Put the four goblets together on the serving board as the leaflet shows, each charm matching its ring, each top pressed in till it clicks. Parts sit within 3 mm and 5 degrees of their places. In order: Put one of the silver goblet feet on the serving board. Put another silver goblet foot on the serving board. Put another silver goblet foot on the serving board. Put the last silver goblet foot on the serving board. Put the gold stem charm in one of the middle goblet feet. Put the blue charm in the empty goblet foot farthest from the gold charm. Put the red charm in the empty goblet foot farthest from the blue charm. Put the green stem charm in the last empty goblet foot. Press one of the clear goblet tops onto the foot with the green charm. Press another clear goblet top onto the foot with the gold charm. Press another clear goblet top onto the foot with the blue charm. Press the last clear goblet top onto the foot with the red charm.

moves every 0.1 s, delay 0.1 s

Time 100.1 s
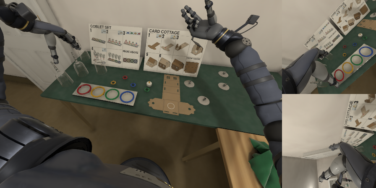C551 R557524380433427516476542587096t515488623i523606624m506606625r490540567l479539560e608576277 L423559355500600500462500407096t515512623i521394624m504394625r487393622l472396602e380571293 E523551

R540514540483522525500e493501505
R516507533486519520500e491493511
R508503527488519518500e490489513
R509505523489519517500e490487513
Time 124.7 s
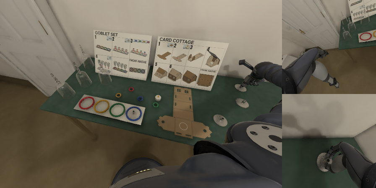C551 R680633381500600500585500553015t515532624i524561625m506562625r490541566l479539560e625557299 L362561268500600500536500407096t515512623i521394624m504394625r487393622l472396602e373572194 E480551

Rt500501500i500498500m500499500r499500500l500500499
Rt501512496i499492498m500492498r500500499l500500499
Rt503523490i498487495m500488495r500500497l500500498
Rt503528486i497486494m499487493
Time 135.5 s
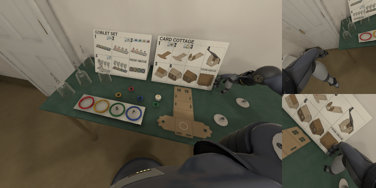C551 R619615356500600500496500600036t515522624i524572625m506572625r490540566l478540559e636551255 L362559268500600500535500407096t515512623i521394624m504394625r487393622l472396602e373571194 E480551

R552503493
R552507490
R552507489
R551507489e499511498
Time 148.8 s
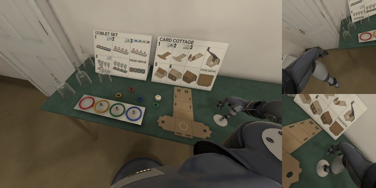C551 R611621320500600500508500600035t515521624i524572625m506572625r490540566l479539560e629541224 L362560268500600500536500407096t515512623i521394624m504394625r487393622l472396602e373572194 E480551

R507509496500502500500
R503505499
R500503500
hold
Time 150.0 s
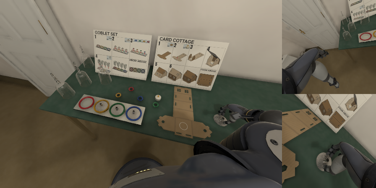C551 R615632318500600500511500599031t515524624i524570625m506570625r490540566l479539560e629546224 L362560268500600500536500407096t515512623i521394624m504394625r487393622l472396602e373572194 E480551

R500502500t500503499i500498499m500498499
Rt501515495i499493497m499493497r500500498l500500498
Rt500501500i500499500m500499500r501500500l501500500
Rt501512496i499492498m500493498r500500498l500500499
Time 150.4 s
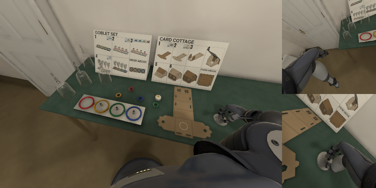C551 R615633318500600500511500599010t515535623i524561625m506560624r490540565l479539559e629547224 L362560268500600500536500407096t515512623i521394624m504394625r487393622l472396602e373572194 E480551

Rt503524490i497486495m500489495r500500497l500500498
Rt504530485i497483493m499486493l501500497
R500499500t504526488i497485494m499489495r500500497
R500494500t504524489r500500497l501501498
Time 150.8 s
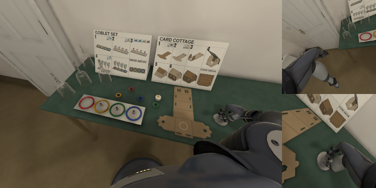C551 R615632318500600500511500599006t515538622i524559625m506558624r490540562l479539556e629547224 L362560268500600500536500407096t515512623i521394624m504394625r487393622l472396602e373572194 E480551

R499488500t504522491i497485495l500500498
R493481503500498500500t502519492i498486495m500491496r500500497l500500498
R485475507500495500500t501517493i498487495m500492496l500500498e500488503
R472475512500493500500t500514494i498488495m500494497r500501497l500501498e504493510
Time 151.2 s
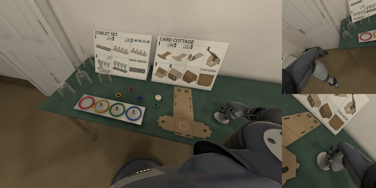C551 R613626319500600500509500600005t517538622i524560625m506557624r490540559l479539554e629543224 L362560268500600500536500407096t515512623i521394624m504394625r487393622l472396602e373572194 E480551

R461477517500491500500t499512495i498489496l500501498e508499519
R455481521500490500500t499511496i498490497m500495498
R451485522500490500500i498491497m500496498r500501499l500501499
R450488521500489500500
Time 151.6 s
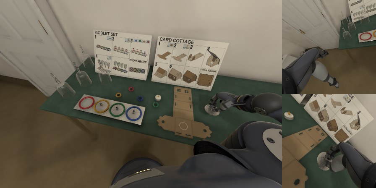C551 R593616327500600500494500600006t516537623i524559625m506557624r490541557l479541552e633544237 L362560268500600500536500407096t515512623i521394624m504394625r487393622l472396602e373572194 E480551

R451492521500489500500i498492497r500502499l500501499
R451494520500489500500e508514553
R450494520500488501500e504512556
R450493518500487501500e499508558
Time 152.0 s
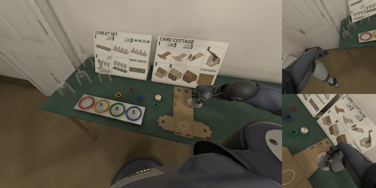C551 R573613335500600500479501598006t516537623i524559625m506557624r490543556l478542551e636547254 L362560268500600500535500407096t515512623i521394624m504394625r487393622l472396602e373572194 E480551

R450494516501488500500
R449496515501488500500
R448496515500487500500
R448497513500487500500
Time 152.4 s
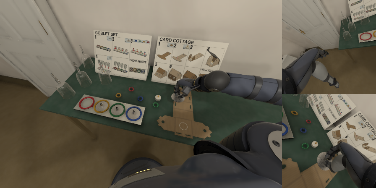C551 R551611342500600500460500592006t516537623i524559625m506557624r490543556l478542551e634551280 L362560268500600500536500407096t515512623i521394624m504394625r487393622l472396602e373572194 E480551

R448497511500488501500
R448498509500488501500
R448498508501488500500
R447499507501488500500
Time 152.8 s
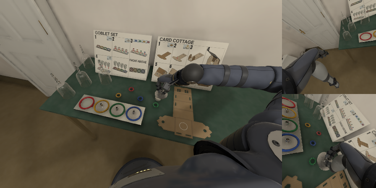C551 R528610346500600500444500583006t516537623i524559625m506557624r490543556l478542551e622552305 L362560268500600500536500407096t515512623i521394624m504394625r487393622l472396602e373572194 E480551

R447500507500488501500t500513496i498491497m500495498e460500542
R447500506500489501500
R448500506500490500500
R447501505500490500500
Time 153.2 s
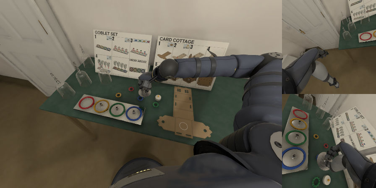C551 R504610349500600500430500571006t515537623i524559625m506558624r490543556l478542551e605552324 L362560268500600500536500407096t515512623i521394624m504394625r487393622l472396602e373572194 E480551

R447503504501490501500t500511496m500496498
R447504503501492501500t500510497i498492497e452502522
R447504501500494500500t500509497e450501520
R447505499500496500500e449503516
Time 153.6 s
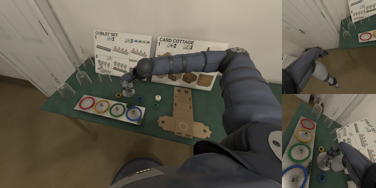C551 R481612350500600500421500561007t515537623i524559625m506558624r490543556l478542551e583555335 L362561268500600500536500407096t515512623i521394624m504394625r487393622l472396602e373573194 E480551

R448505498m500497499e449507511
R448504497501500501500e449506507
R449508495e448506504
R448509493e448506501
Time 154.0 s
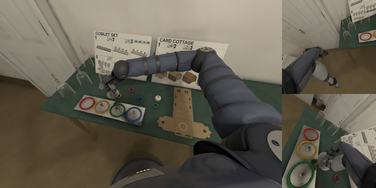C551 R457615349501600499420501559007t515536623i523559625m506558624r490543556l478542551e560557340 L362561268500600500536500407096t515512623i521394624m504394625r487393622l472396602e373573194 E480551

R447508492
R448509492
R450511492
R455513493
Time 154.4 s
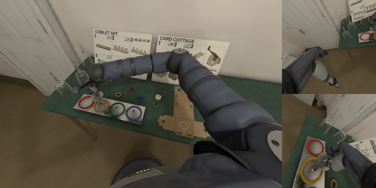C551 R432617345501600500420501559007t515536623i523559625m506558624r490543556l478542551e532559337 L362559268500600500536500407096t515512623i521394624m504394625r487393622l472396602e373571194 E480551

R462514494e462508485
R474513497e474506488
R485513498e484507492
R494510500t500508497i499493497
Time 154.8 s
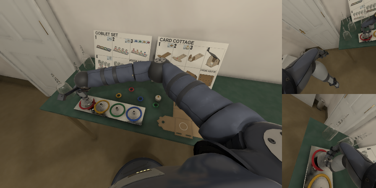C551 R420624343501600500420501560007t515536623i523559625m506558624r490543556l478542551e520563333 L362561268500600500536500407096t515512623i521394624m504394625r487393622l472396602e373572194 E480551

R498505501
Rt500509497
Rt501511497m499496498
Rt501512496i498493498
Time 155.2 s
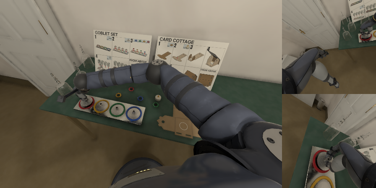C551 R418626343500600500420500560007t515536623i524558624m506558624r490543556l478542551e518565331 L362560268500600500536500407096t515512623i521394624m504394625r487393622l472396602e373572194 E480551

Rm500495498
R500500500t501513496i498491497m500494498
R498503500t501512496
R497507499e497509497
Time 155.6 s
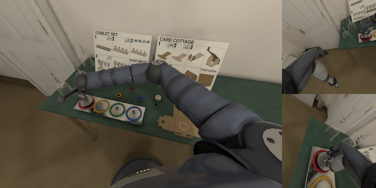C551 R418626343500600500420500560006t515537623i523558625m506557624r490543556l478542551e518565331 L362560268500600500536500407096t515512623i521394624m504394625r487393622l472396602e373572194 E480551

R498508499t501510497i499492497m500496498e499513497
R500508500t501509497e500512497
R501506501t500508497m500497498e500508498
R501505501i498494498
